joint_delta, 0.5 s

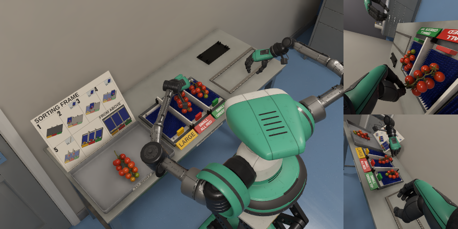R joints 65 119 -59 111 141 -53 -53, 383 -452 1040, 14 10 -99, 81 57 17, 26, tips 15 26 124, 21 68 125, 4 67 125, -13 68 121, -27 70 109. L joints 88 12 -73 76 76 -53 -47, 601 -132 991, 55 -7 -83, 12 99 0, 0, tips 15 -39 125, 17 -49 125, 7 -45 63, -10 -43 56, -22 -42 51. Torso joints 231. Base. Camera -223 637 2189, 48 -41 -78, -70 -71 -5

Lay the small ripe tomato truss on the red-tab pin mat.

R500500500500500500500501t500500500i500499499m500500500r500501500l500501500 L470424519318575483373500t502492497i500503499m500500501r500500500l500500500
